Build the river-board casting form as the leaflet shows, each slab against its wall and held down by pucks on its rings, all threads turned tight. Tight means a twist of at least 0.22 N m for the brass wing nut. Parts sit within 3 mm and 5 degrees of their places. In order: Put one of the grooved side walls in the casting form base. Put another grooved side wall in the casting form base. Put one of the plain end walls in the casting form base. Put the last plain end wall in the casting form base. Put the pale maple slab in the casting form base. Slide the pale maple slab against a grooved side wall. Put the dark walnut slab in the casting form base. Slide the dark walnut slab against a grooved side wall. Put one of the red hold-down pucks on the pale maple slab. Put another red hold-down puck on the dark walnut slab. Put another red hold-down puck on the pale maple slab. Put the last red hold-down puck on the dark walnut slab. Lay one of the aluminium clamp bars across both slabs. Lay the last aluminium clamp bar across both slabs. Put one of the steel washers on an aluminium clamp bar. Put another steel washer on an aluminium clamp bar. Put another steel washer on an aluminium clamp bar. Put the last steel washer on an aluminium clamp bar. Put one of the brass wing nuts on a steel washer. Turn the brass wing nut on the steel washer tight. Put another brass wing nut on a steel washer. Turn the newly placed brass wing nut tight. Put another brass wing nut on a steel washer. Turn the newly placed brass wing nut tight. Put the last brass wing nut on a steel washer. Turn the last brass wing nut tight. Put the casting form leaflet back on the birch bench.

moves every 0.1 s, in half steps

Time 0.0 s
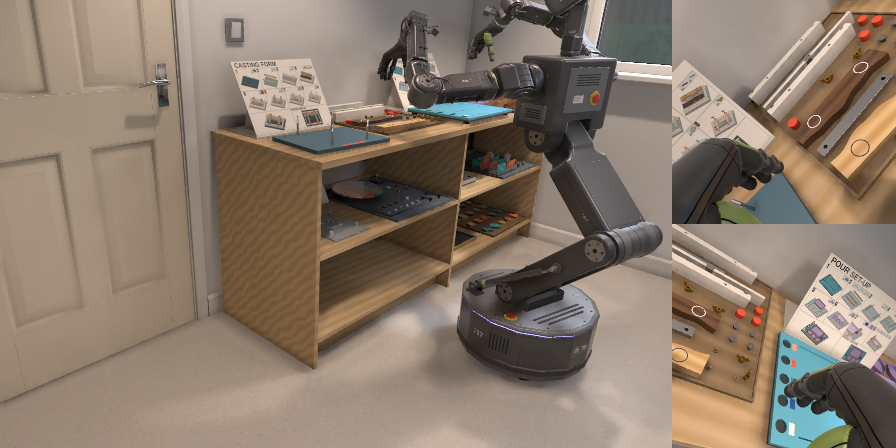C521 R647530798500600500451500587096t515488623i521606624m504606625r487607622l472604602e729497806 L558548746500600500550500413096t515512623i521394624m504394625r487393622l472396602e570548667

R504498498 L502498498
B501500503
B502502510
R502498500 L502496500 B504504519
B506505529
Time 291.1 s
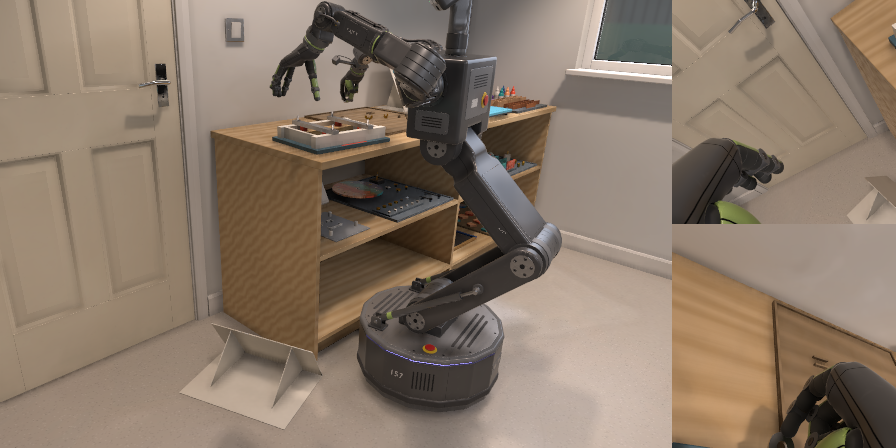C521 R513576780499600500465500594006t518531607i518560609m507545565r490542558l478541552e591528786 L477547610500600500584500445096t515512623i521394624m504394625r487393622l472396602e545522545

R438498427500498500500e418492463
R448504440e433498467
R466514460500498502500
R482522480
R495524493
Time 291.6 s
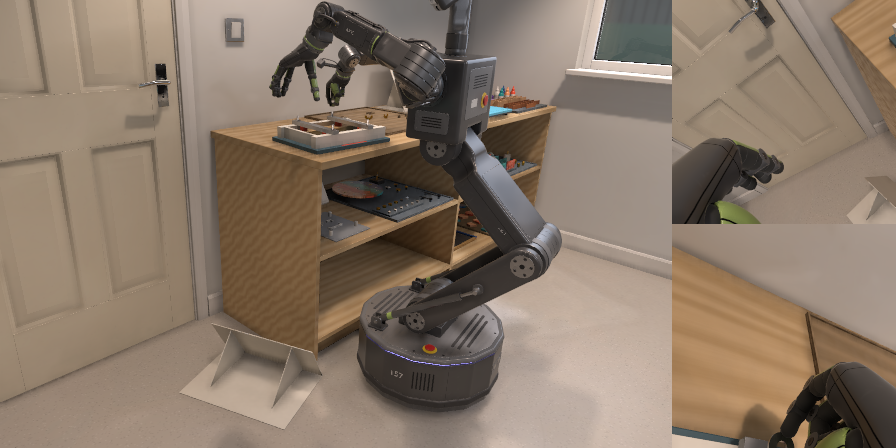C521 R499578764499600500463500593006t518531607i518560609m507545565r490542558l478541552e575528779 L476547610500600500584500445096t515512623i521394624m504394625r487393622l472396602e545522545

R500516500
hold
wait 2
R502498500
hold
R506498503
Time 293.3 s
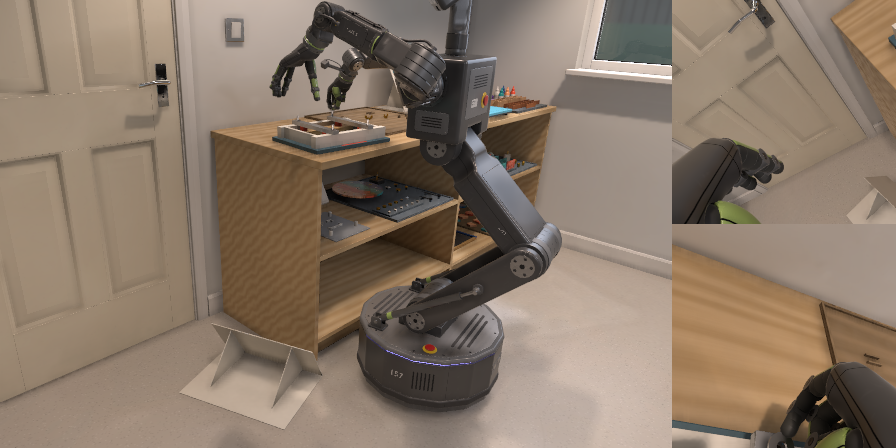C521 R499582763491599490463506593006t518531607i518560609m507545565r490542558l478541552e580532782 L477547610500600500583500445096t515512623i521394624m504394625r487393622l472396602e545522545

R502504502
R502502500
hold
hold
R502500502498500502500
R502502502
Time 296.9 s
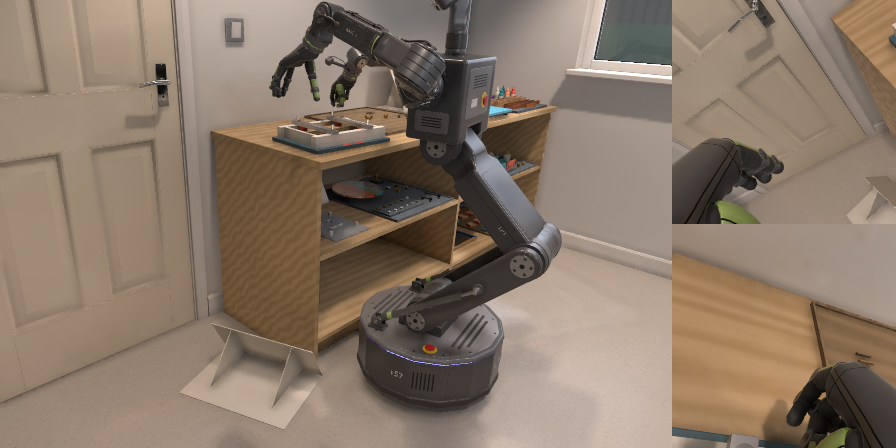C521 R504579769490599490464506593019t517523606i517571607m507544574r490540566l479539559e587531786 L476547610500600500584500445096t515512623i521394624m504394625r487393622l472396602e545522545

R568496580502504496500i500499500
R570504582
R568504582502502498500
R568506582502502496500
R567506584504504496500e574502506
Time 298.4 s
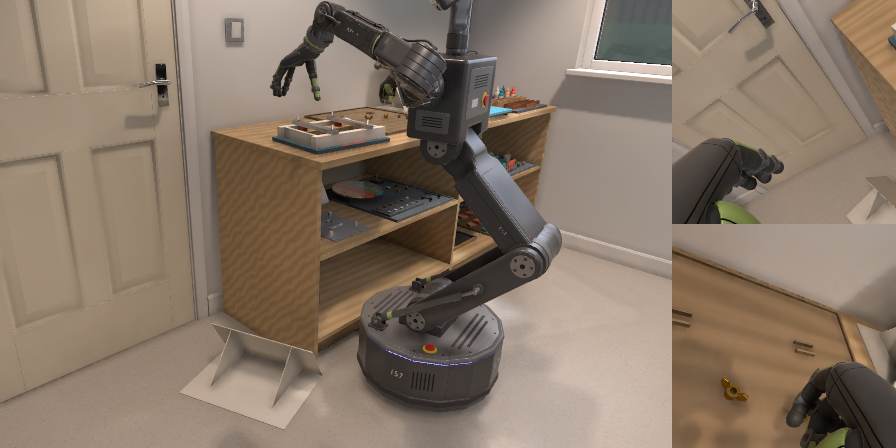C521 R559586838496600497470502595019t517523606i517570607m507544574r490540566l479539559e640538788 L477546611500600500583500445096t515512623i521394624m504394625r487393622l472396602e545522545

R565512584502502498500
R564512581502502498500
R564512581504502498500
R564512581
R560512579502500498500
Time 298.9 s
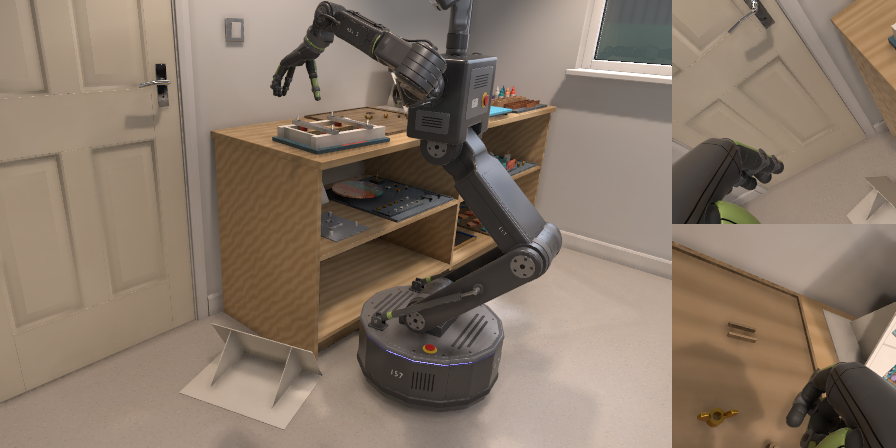C521 R575589858498600499471500596019t517523606i517570607m507544574r490540566l479539559e643540787 L477546611500600500584500445096t515512623i521394624m504394625r487393622l472396602e545522545

R554512574502500498500
R544514559504500498500
R532518542
R516518522502502498500
R505518507
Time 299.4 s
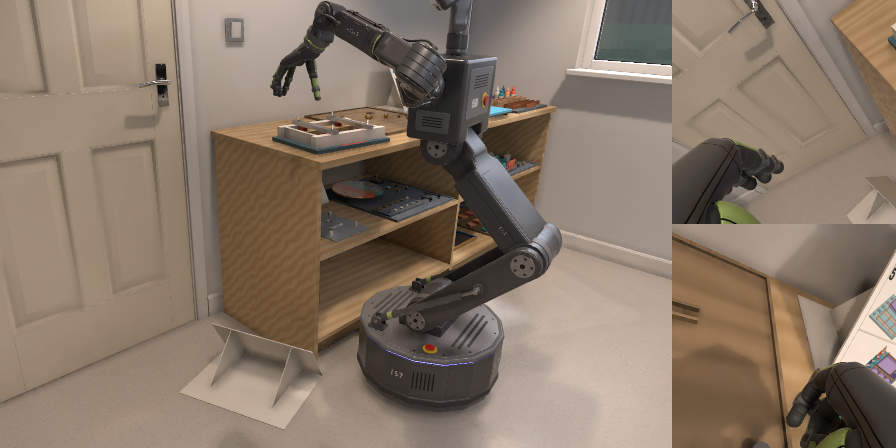C521 R588594875499600500472499596019t517523606i517570607m507544574r490540566l479539559e639541789 L477546611500600500584500445096t515512623i521394624m504394625r487393622l472396602e545522545

R500510500
hold
hold
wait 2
R496498500e498494502
Re500494502
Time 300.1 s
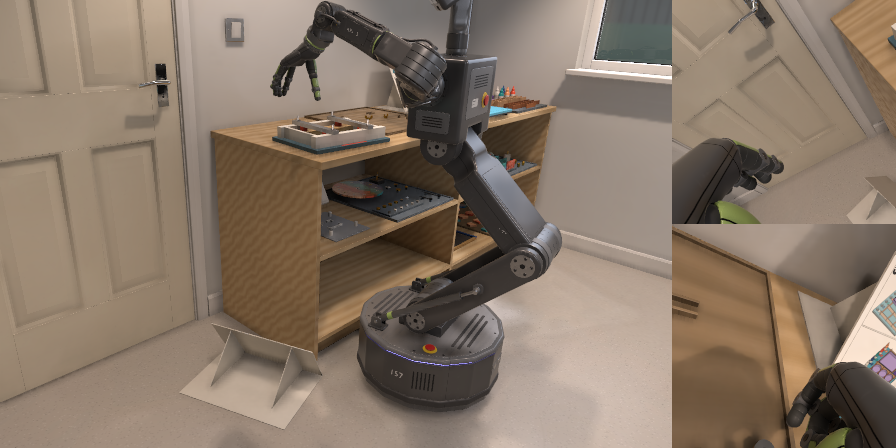C521 R588596875500600501472499596019t517523606i517570607m507544574r490540566l479539559e639541789 L477546611500600500584500445096t515512623i521394624m504394625r487393622l472396602e545522545

R496498498
hold
hold
R500510500500498500500
R500520500
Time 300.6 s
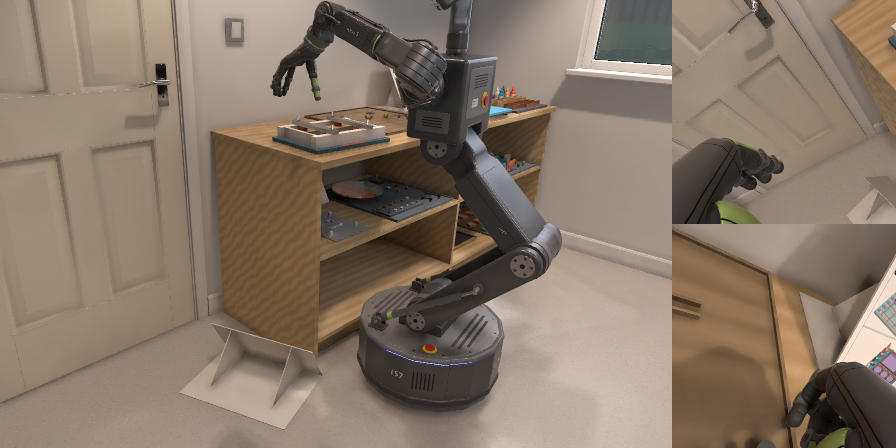C521 R588596875499600501472499596019t517523606i517570607m507544574r490540566l479539559e639541789 L477546611500600500584500445096t515512623i521394624m504394625r487393622l472396602e545522545

R498522500
R498518500
R498516500
R498514500
hold
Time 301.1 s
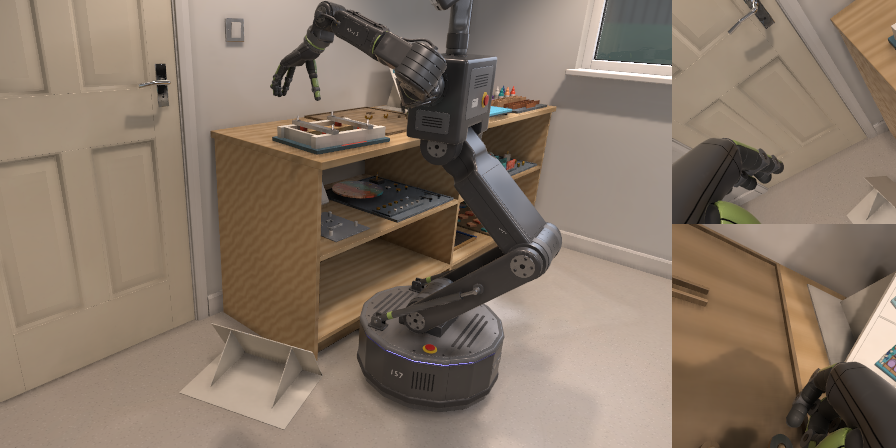C521 R588602875499600501471499596019t517523606i517570607m507544574r490540566l479539559e638542789 L477546611500600500584500445096t515512623i521394624m504394625r487393622l472396602e545522545

R500502498
hold
hold
R500498500t501505500i501495500
hold
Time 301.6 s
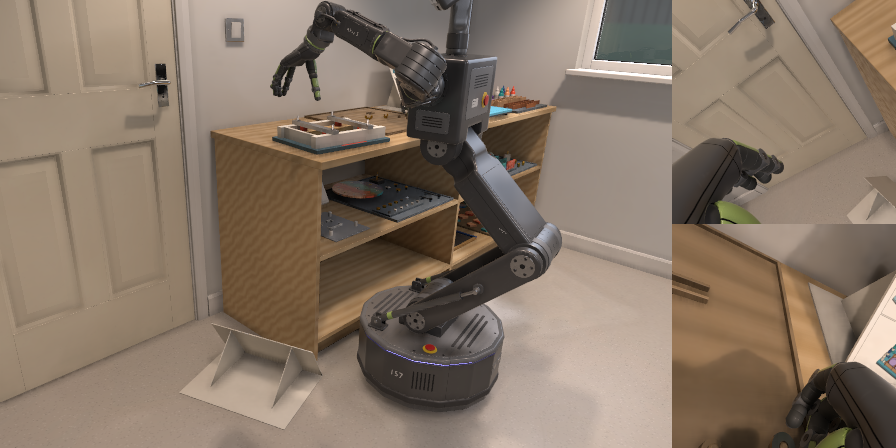C521 R588603875499600501471499596015t517525606i517568607m507544574r490540566l479539559e638543789 L477546611500600500584500445096t515512623i521394624m504394625r487393622l472396602e545522545

hold
Rt500502500i500495500
Rt500501500
Rt500502500i500496500
Rt500503500
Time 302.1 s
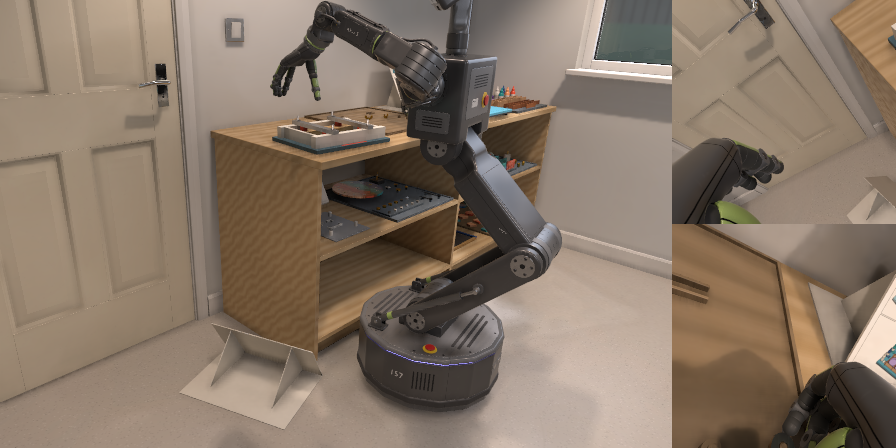C521 R588603875499600501471499596008t518529606i518562608m507544574r490540566l479539559e638543789 L477546611500600500584500445096t515512623i521394624m504394625r487393622l472396602e545522545

Rt500504500
Rt500501499i500498499
Rt500502498i501496498m500500497r500500497l500500497
Rl501500497
Rt500503498i501495498m500500497r500500497
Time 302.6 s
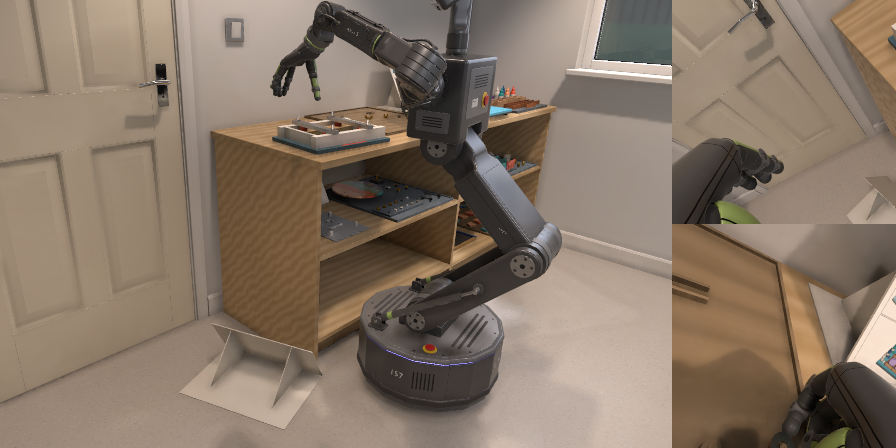C521 R588602875499600501471499596007t518531606i518562608m507544571r490540563l479539557e638543789 L477546611500600500584500445096t515512623i521394624m504394625r487393622l472396602e545522545

Rt500503499m500500497r500500497l501501498
Rm500500497l500500498
Rm500500497r500500497l500500498
Rm500500497r500500497l500500498
R498498500
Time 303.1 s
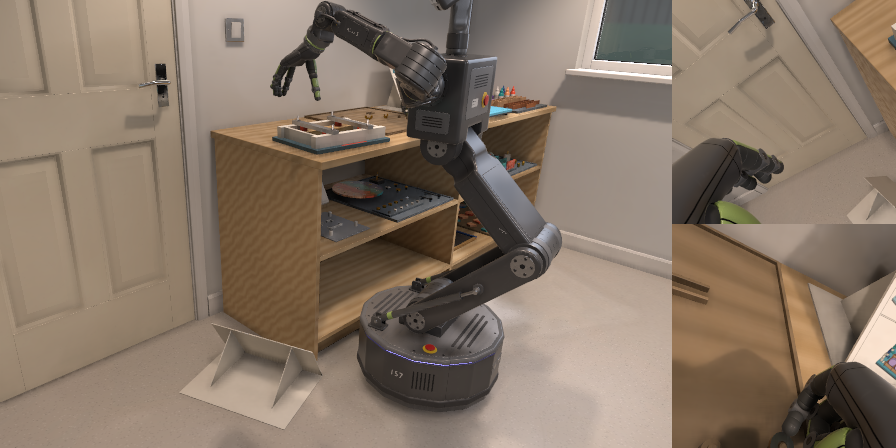C521 R588602875499600501471499596007t518531607i518562608m507544567r490540559l479540554e638543789 L477546611500600500584500445096t515512623i521394624m504394625r487393622l472396602e545522545

R498496500m500500497r500501498l500501498
R498492500
R500490500
R500488500m500501500r500501499l500501500
R498484500
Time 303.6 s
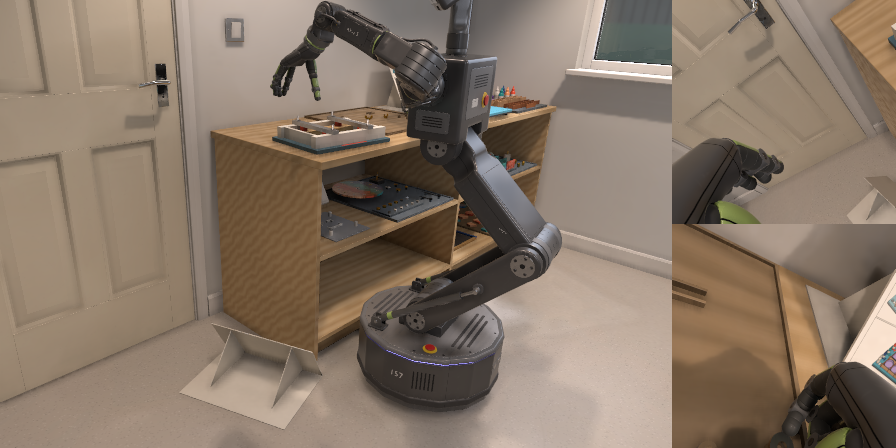C521 R588601875500600501471499596007t518531607i518562608m507544564r490541558l478541552e638542789 L477546611500600500584500445096t515512623i521394624m504394625r487393622l472396602e545522545

R498480498
R498480498
R498488500
hold
R500498500
hold
R498496498
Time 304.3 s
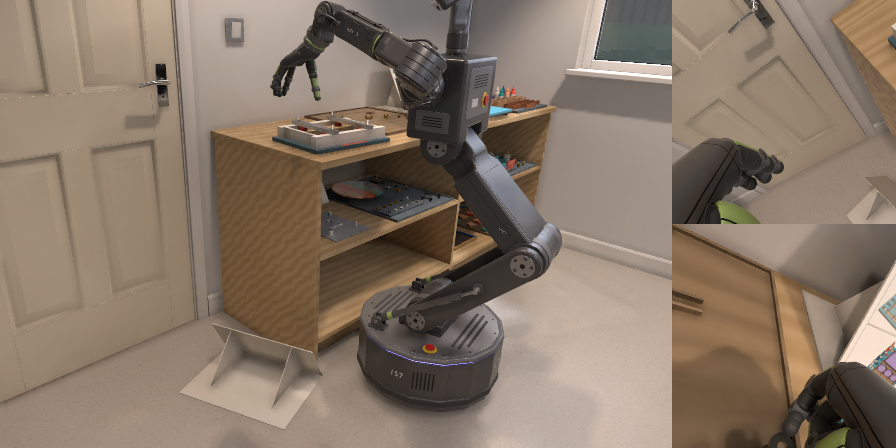C521 R588597875499600501471499596008t518531607i518562608m507545565r490542558l478541552e638541789 L477546611500600500584500445096t515512623i521394624m504394625r487393622l472396602e545522545

R496480496
R493464487
R480462462
R467472434
R459478417
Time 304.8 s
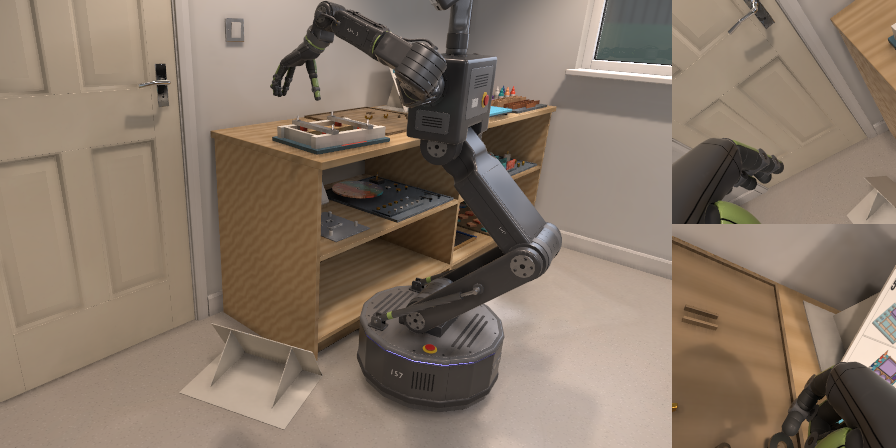C521 R585591869499600501471499596008t518531607i518562608m507545565r490542558l478541552e644540787 L477546611500600500584500445096t515512623i521394624m504394625r487393622l472396602e545522545

R457484411
R456488409
R456488409
R456488407498498500500
R456488407
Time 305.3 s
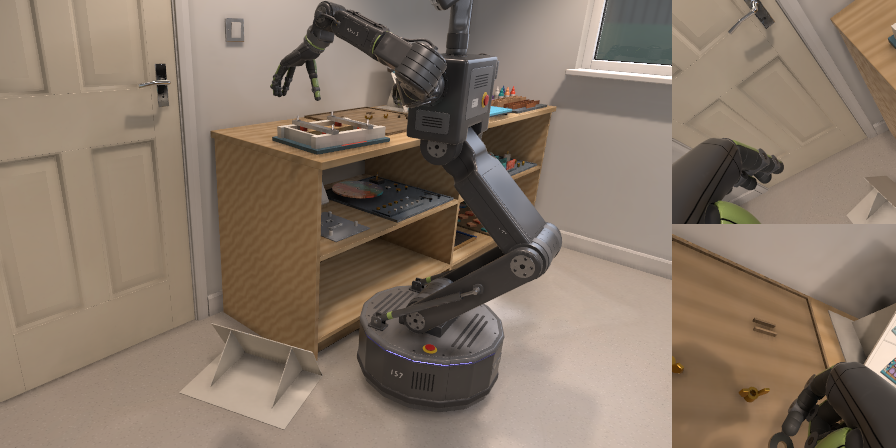C521 R572587842499600501471498596008t518531607i518562608m507545565r490542558l478541552e649540785 L477546611500600500584500445096t515512623i521394624m504394625r487393622l472396602e545522545

R458486407
R458486407498498500500e487490505 Le500502500
R458486407
R460484407498498500500
R460488405
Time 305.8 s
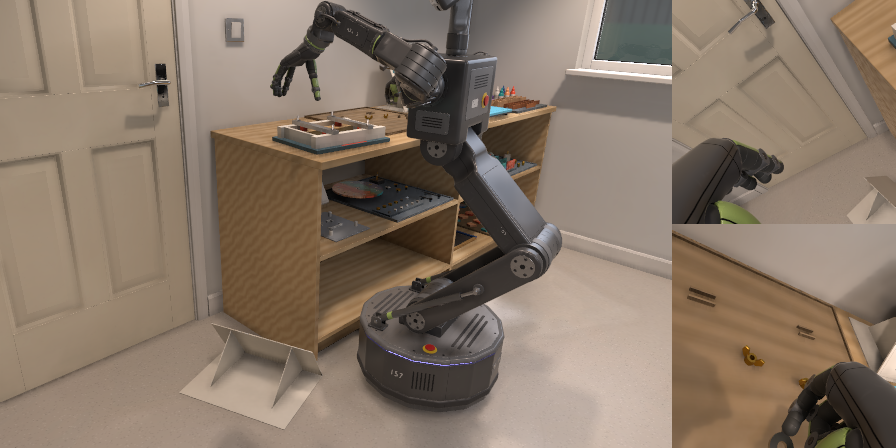C521 R561583816498600501470498595008t518531607i518562608m507545565r490542558l478541552e646538786 L477546610500600500584500445096t515512623i521394624m504394625r487393622l472396602e545522545

R460486407498496498500
R460486407
R462486405498496500500
R464486406498496500500e442482514
R466486408498496500500e432476511
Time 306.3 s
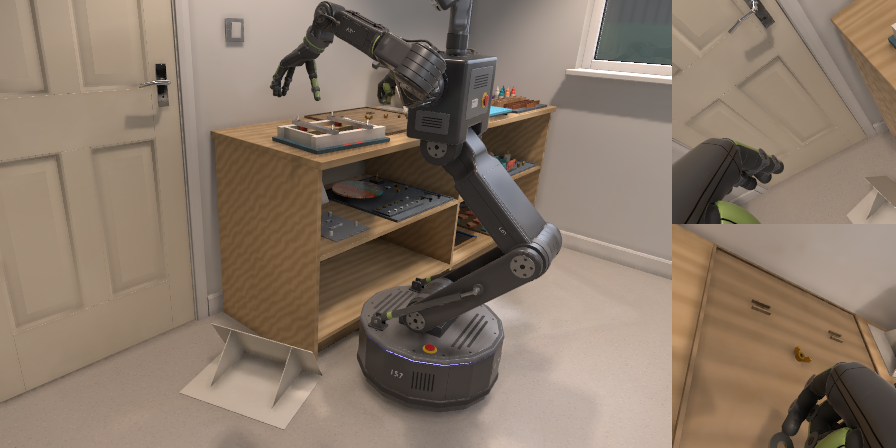C521 R551580792499600500467499594008t518531607i518562608m507545565r490542557l478541552e633535790 L477546610500600500584500445096t515512623i521394624m504394625r487393622l472396602e545522545

R464486406498496500500
R466488406498494500500
R466488406500494500500
R468488404500494500500e402470491
R468490404498492500500e405450482
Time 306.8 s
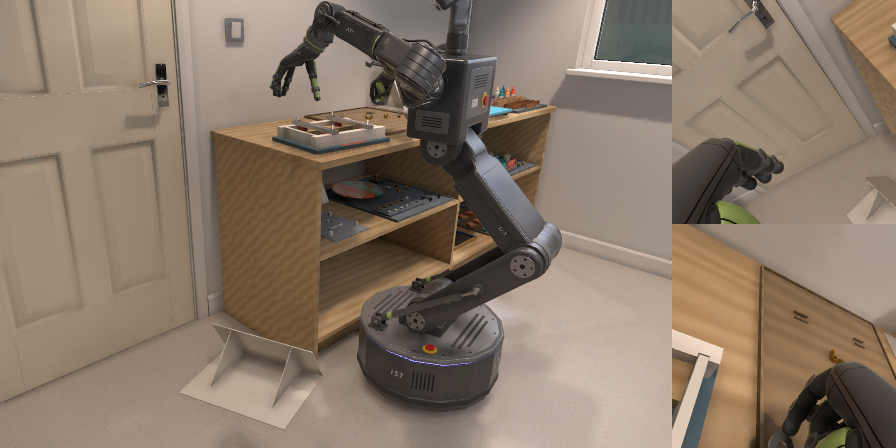C521 R541576763498600500462499592008t518531607i518562608m507545565r490542557l478541552e609529791 L477546610500600500584500445096t515512623i521394624m504394625r487393622l472396602e545522545

R468492404498490498500e407432470
R470494404498490498500e408426458
R474496405500490500500e411430448
R476500409500488500500e417444445
R479508417498486500500e427470450
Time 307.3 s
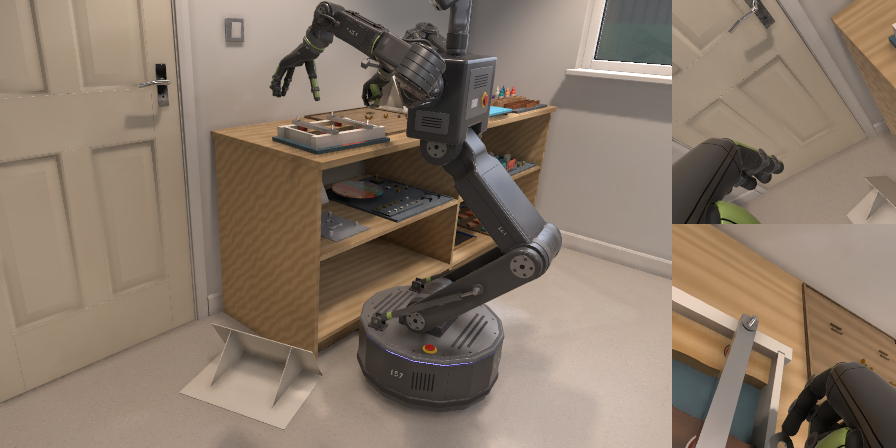C521 R533575736499600500453499588008t518531607i518562608m507545565r490542557l478541552e583511778 L477547610500600500584500445096t515512623i521394624m504394625r487393622l472396602e545522545

R484516440498488500500e443494466
R492524465498492500500e460508480
R498526486
R500520496
R500510500
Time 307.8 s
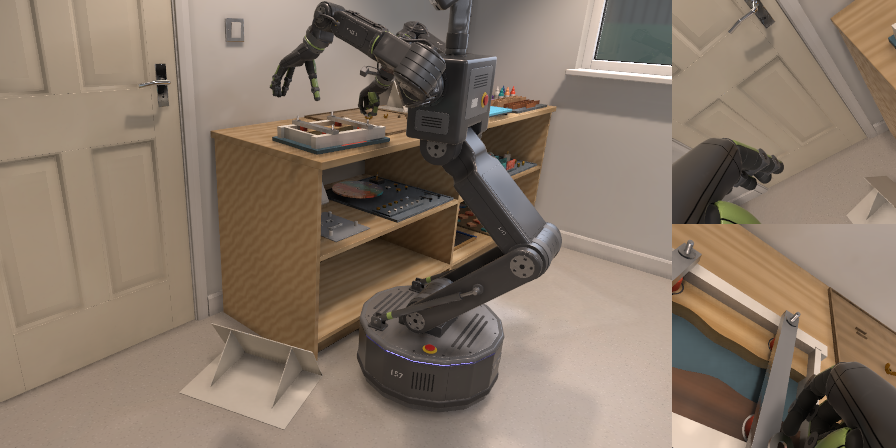C521 R531581726499600499448500585008t518531607i518562608m507545565r490542557l478541552e573512773 L477547610500600500583500445096t515512623i521394624m504394625r487393622l472396602e545522545

hold
R502500502
hold
hold
R502502504496500502500
R503506506492500501500
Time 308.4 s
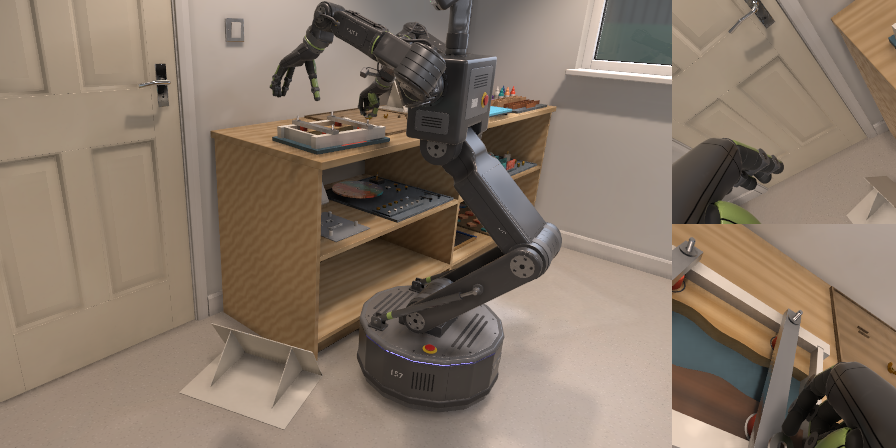C521 R531581726499600499448501585008t518531607i518562608m507545565r490542557l478541552e574513773 L477547610500600500584500445096t515512623i521394624m504394625r487393622l472396602e545522545

R503506506492500499500
R504506504
hold
hold
R500498500
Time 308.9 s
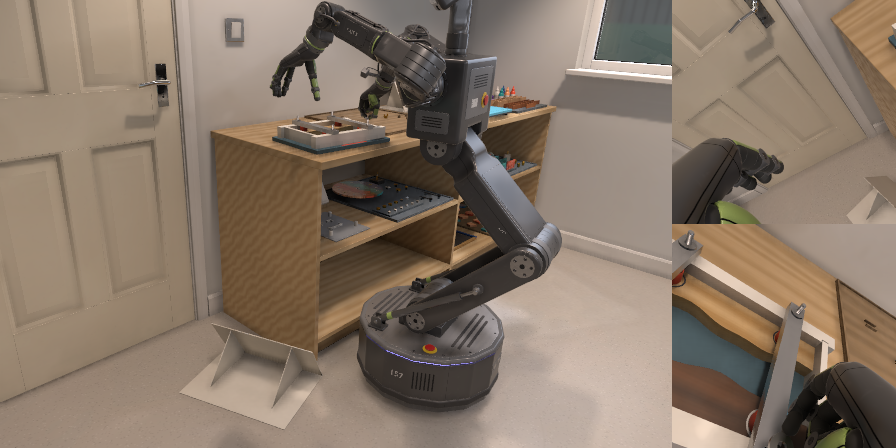C521 R531583727499600495448504585008t518531607i518562608m507545565r490542557l478541552e576514775 L477547610500600500583500445096t515512623i521394624m504394625r487393622l472396602e545522545

hold
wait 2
R502500502
R504500504
hold
hold
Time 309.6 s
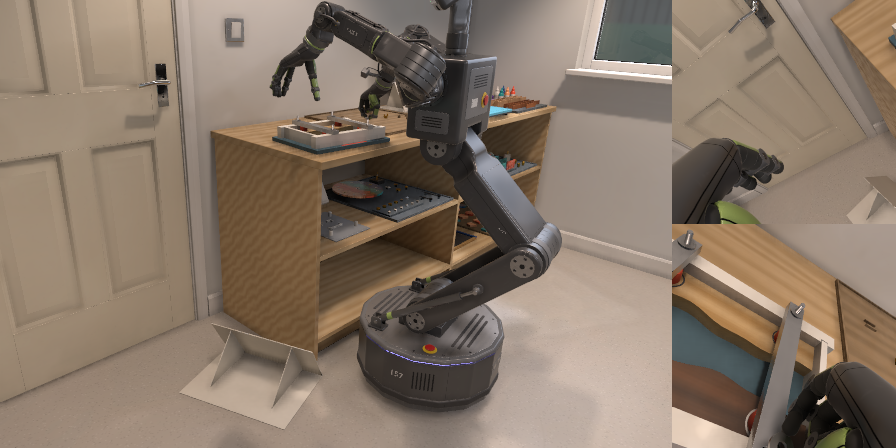C521 R531583727499600495448504585008t518531607i518562608m507545565r490542557l478541552e576514775 L477547610500600500584500445096t515512623i521394624m504394625r487393622l472396602e545522545

hold
R500498500
R498498498498500500500
hold
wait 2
R502502502
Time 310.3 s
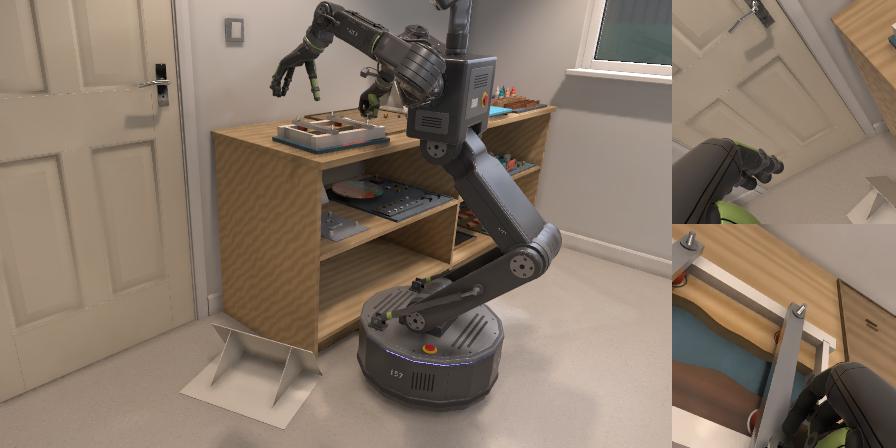C521 R531583727499600494448505585008t518531607i518562608m507545565r490542557l478541552e576514775 L477547610500600500584500445096t515512623i521394624m504394625r487393622l472396602e545522545

R502504502
R502504502
R502506502
R500508502
R500510502
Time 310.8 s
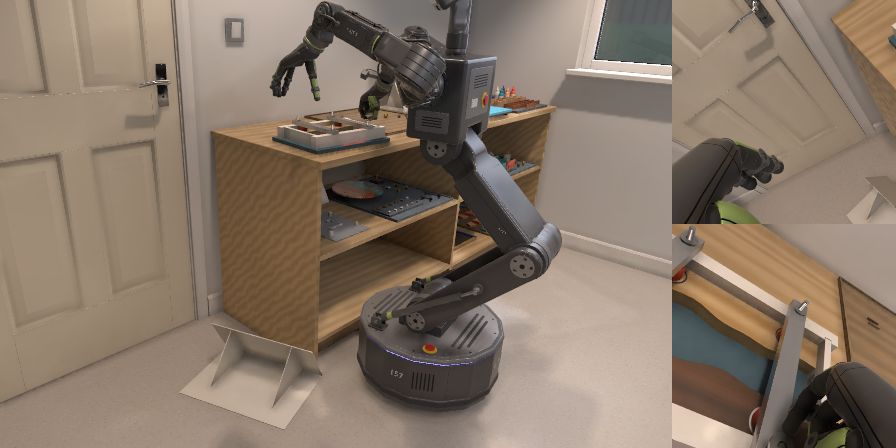C521 R531585727499600494448505585008t518531607i518562608m507545565r490542557l478541552e575516775 L477547610500600500584500445096t515512623i521394624m504394625r487393622l472396602e545522545

R502512500
R502512500
R500510502
R500510502
hold
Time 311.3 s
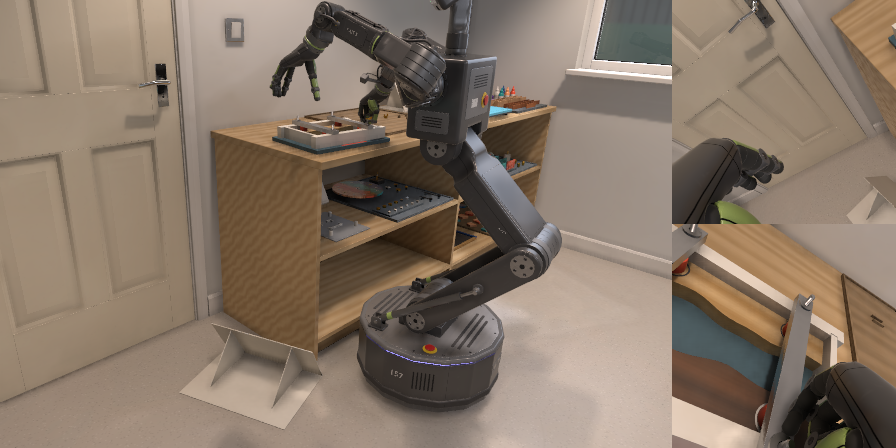C521 R531588727499600494448505585008t518531607i518562608m507545565r490542557l478541552e574518775 L477547610500600500584500445096t515512623i521394624m504394625r487393622l472396602e545522545

Rt499503497i501495498r499501500
hold
hold
Rt499501499i500497499
Rt500500501i500499500r501499500
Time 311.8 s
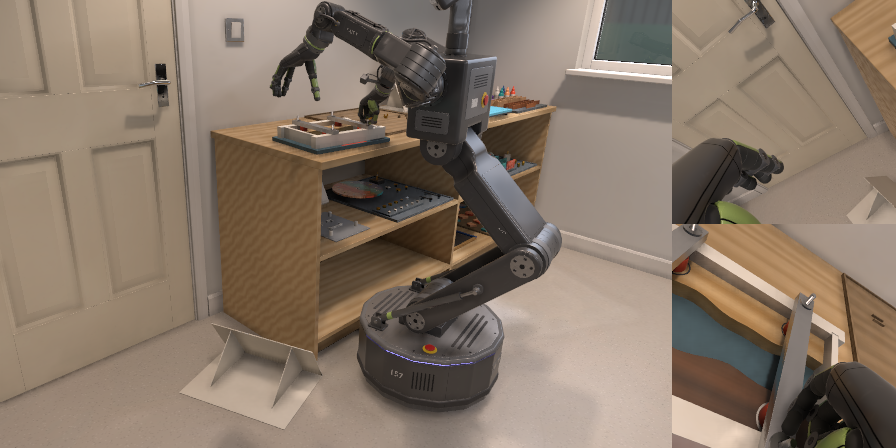C521 R531588727499600494448505585007t518531606i518562608m507545565r490542558l478541552e574518775 L477547610500600500584500445096t515512623i521394624m504394625r487393622l472396602e545522545

R502500502t500497500i500502499
Rt500495502i500504500
Rt500493501i499508500m500499502r500500502l500499501
Rt500495500i499506500m500499505r500498503l500498504
Rt499498499i499505500m500500506r500499506l500499503
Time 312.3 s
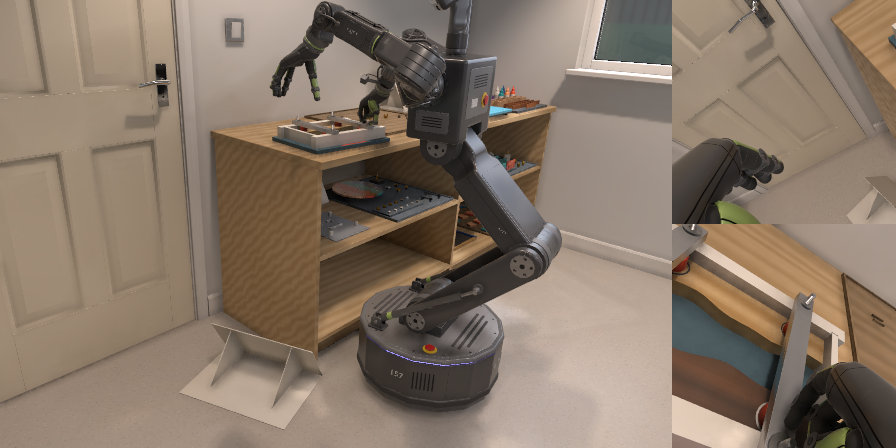C521 R531588727499600494448505585017t518524608i517568608m507544567r491541559l478540554e574518775 L477547610500600500584500445096t515512623i521394624m504394625r487393622l472396602e545522545

Ri499503500m500500506l500500503
Rm500500505l500500503
Rr500500502l500500502
Rr499500502l501499503
hold
Rl501500501
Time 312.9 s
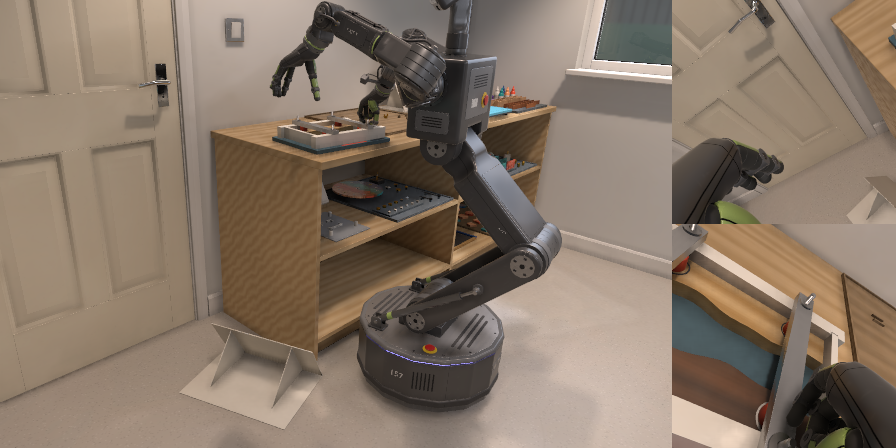C521 R531588727499600494448505585018t517524607i517570608m507544574r490540566l479539559e574518775 L477547610500600500584500445096t515512623i521394624m504394625r487393622l472396602e545522545

R500492502
R500476502
R502466502i500499500l500499500
R502466500
R502470500
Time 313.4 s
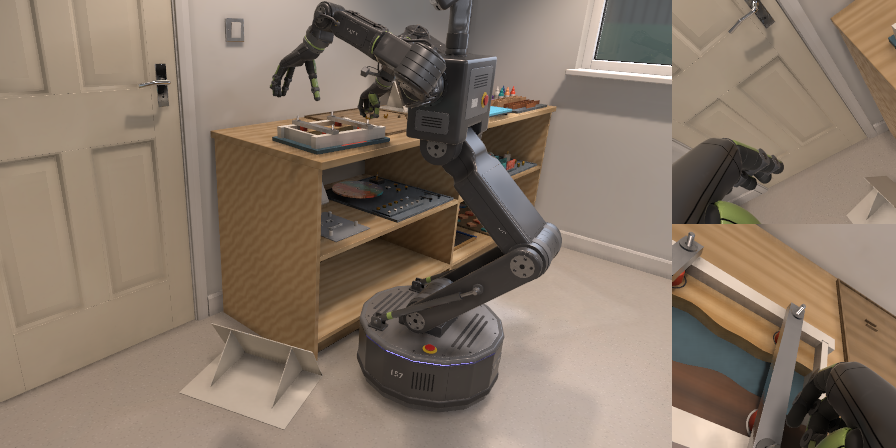C521 R531581727499600494448505585018t517524607i517570608m507544574r490540566l478539559e576515775 L477547610500600500584500445096t515512623i521394624m504394625r487393622l472396602e545522545

R500478502
R500488502
hold
R502498502
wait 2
Rt500499501i500501502m500500501
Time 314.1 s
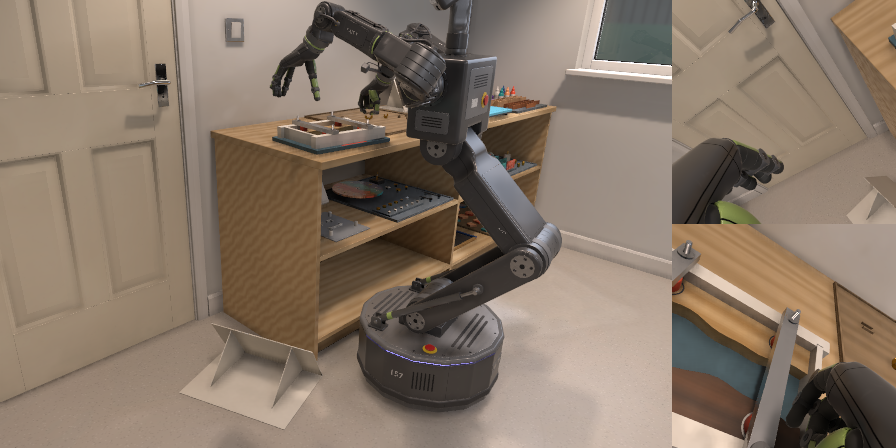C521 R531579727499600494448505585018t517524607i517570608m507544574r490540566l478539559e577513775 L477547610500600500584500445096t515512623i521394624m504394625r487393622l472396602e545522545

Rt501494508i500508511m499501512
Rt501482516i501522517m498509532
Rt500471516i504530514m499537547
Rt501471508i506525505m500559538
Rt498481500i506513499m501547519
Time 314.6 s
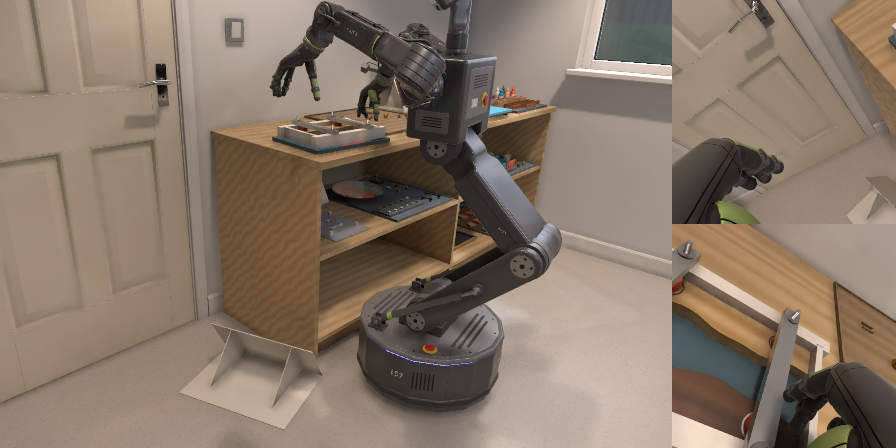C521 R531579727499600494448505585086t518493625i521603625m505587625r490540566l478539559e577513775 L477547610500600500584500445096t515512623i521394624m504394625r487393622l472396602e545522545

Rt498491498i504504499m501529502
Ri502504499m501512499
hold
hold
hold
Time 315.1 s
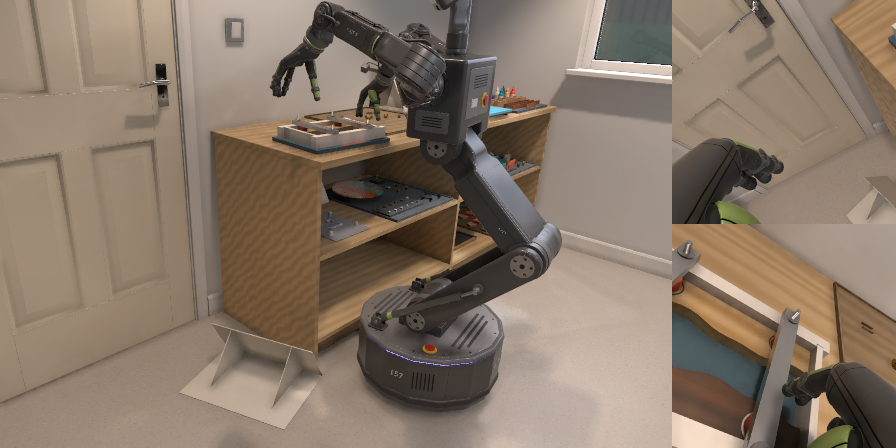C521 R531579727499600494448505585096t515488623i524605624m506606625r490540566l478539559e577513775 L477547610500600500584500445096t515512623i521394624m504394625r487393622l472396602e545522545

R503492526500502500500t500512501i500488501m500487500e523492509
R506486553502506500500
R516486578502512500500t500515501i500488500m500488500
R524488593502516500500t500512500i500490499m500488500
R533492600502518500500t500513500i500489500m500488500
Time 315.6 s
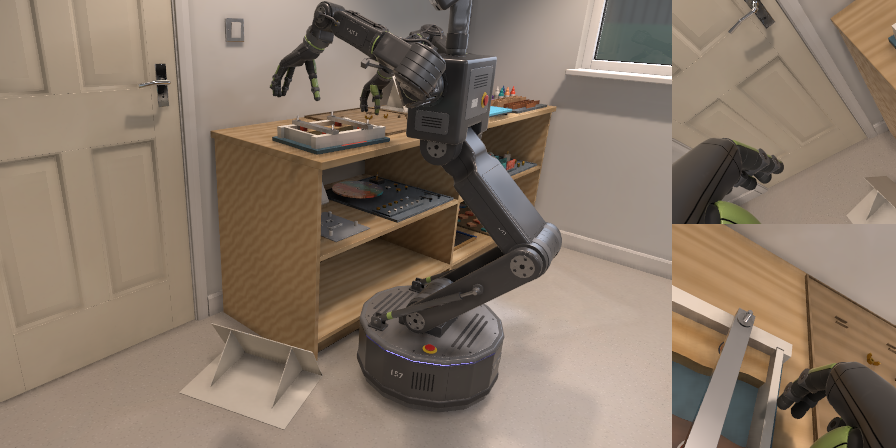C521 R535576745499600495456504590068t515506624i524588625m506589625r490540566l478539559e591514783 L477547610500600500583500445096t515512623i521394624m504394625r487393622l472396602e545522545

R539496601502522500500t500513500i500488500m500488500
R544502597502524500500t500512500i500487500m500488500e590520524
R546504596502526500500t500510500i500488500m500488500e589520518
R550506594502526500500t500509500i500495500m500490500e589526514
R554508592502528500500t500502500i500495500m500495500e584530507
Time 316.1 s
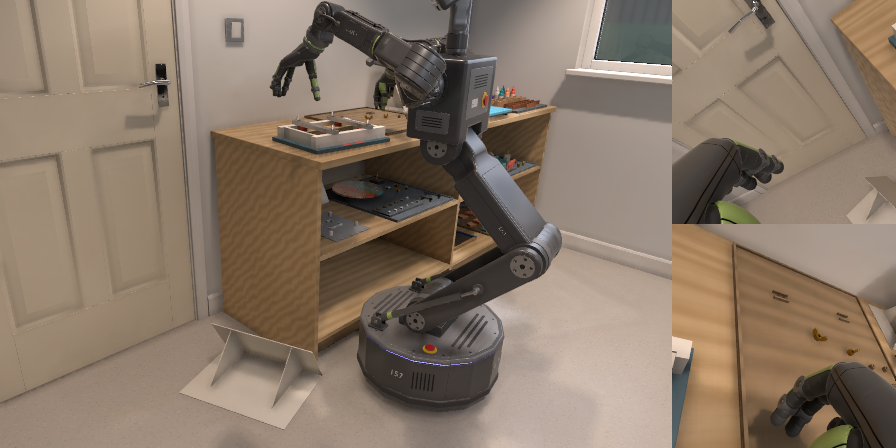C521 R548577772497600497478503598035t515522624i524573625m506571625r490540566l478539559e617520789 L477547610500600500583500445096t515512623i521394624m504394625r487393622l472396602e545522545

R559512591502530498500t500502500m500497500e576532502
R561512589502530498500t500502500i500498500e575534498
R559512587502530500500t500512497i499494499m500494498r500500498l501501498e569530493
R561514585500530500500t500504499i500498499m500498499r501500500l501500500
R563512585500530498500t500499500i500500501m500501500r500500501
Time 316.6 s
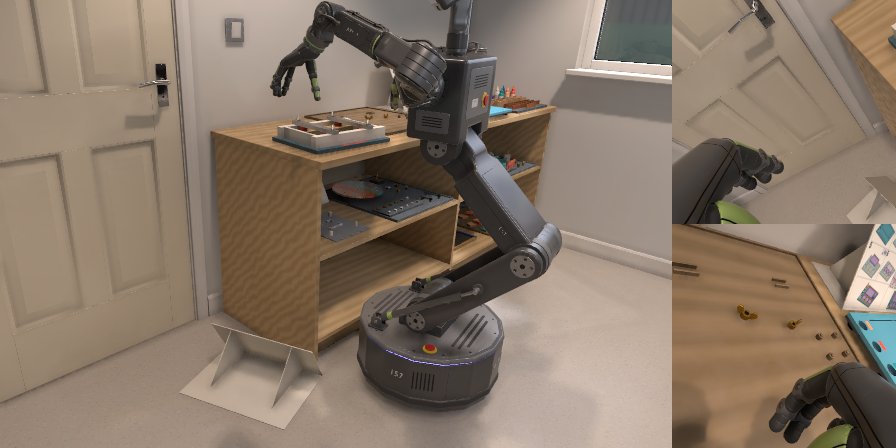C521 R565581796497600498507503600023t515529623i523567624m506566624r490540565l479539559e637529788 L477546610500600500583500445096t515512623i521394624m504394625r487393622l472396602e545522545

R565514586502532498500i501503501
R565512584502534498500l500500501
R568512582502534498500m500501501
R566510582502532498500
R566508582502532500500
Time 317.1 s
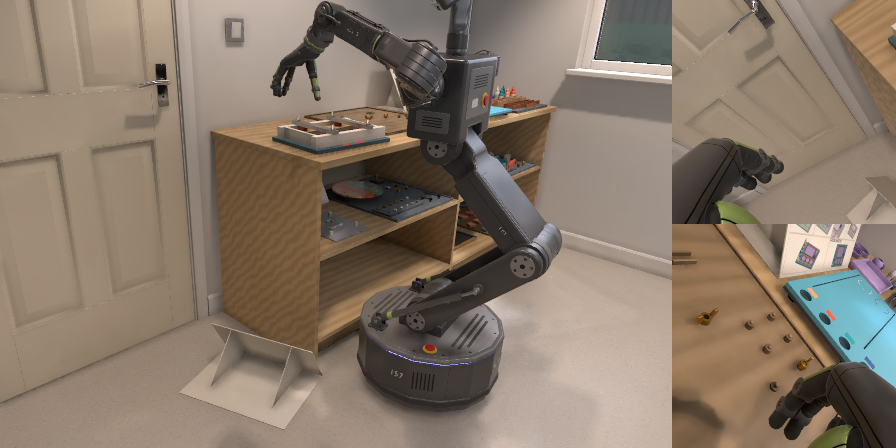C521 R583584819498600499537501593030t515524624i524570626m506570625r490540566l479539560e650537785 L477546610500600500584500445096t515512623i521394624m504394625r487393622l472396602e545522545

R566508580502532500500
R568508580502534498500
R570508578502536498500
R570508578502534498500
R568506574502534498500
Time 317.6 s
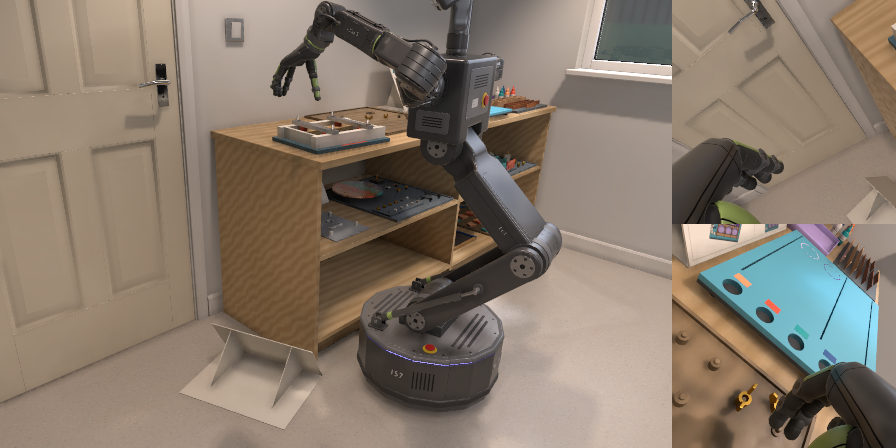C521 R601587839499600500563501578031t515524624i524570626m506570626r490540566l479539560e654539783 L477546610500600500584500445096t515512623i521394624m504394625r487393622l472396602e545522545

R565506569502532498500
R552510554502526500500
R538516538500518500500
R520518520500510498500
R505516507
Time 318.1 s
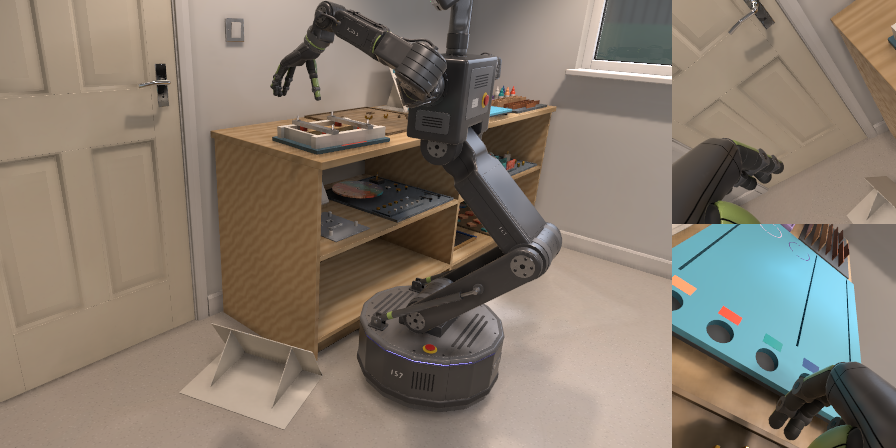C521 R615591852499600500578500563031t515524624i524570626m506570626r490540566l479539560e652539784 L477546611500600500584500445096t515512623i521394624m504394625r487393622l472396602e545522545

R500510500
R498502500
hold
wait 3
R496498500
R494498499
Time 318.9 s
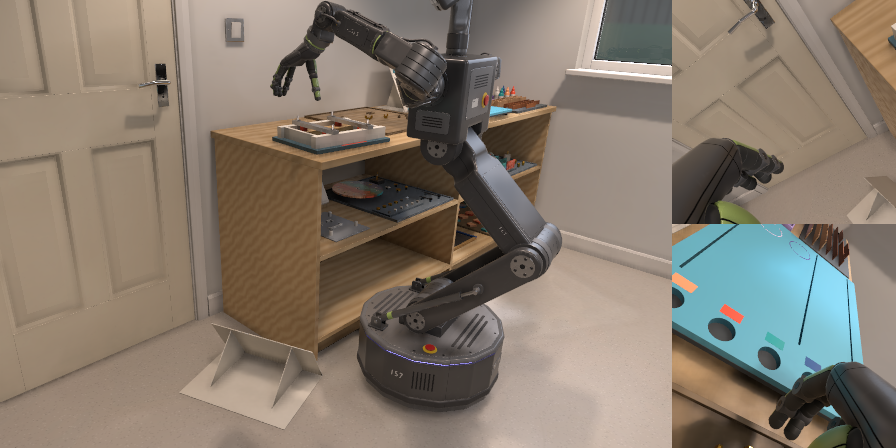C521 R614592852500600501578500563031t515524624i524570626m506570626r490540566l479539560e651539784 L477546611500600500584500445096t515512623i521394624m504394625r487393622l472396602e545522545

hold
hold
hold
R498510496500502500500
R499518494
R498520496
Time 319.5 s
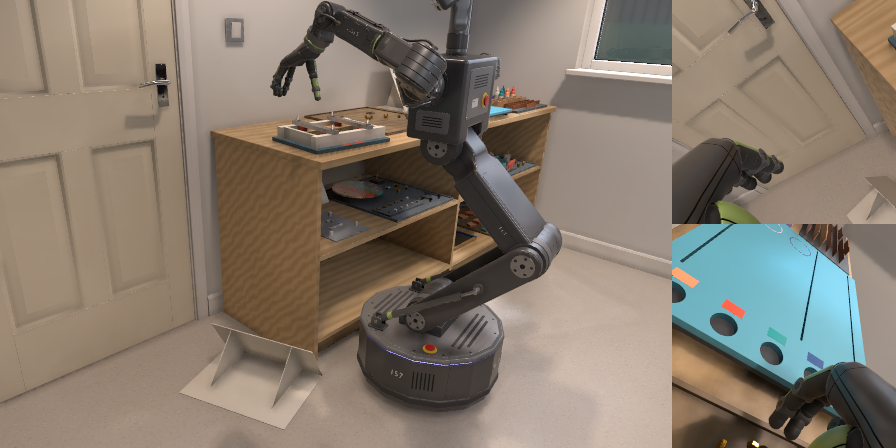C521 R614593851500600501578500562031t515524624i524570626m506570626r490540566l479539560e651539784 L477546611500600500584500445096t515512623i521394624m504394625r487393622l472396602e545522545

R498518498
R498518500
R498518500
R498514500
R496510500
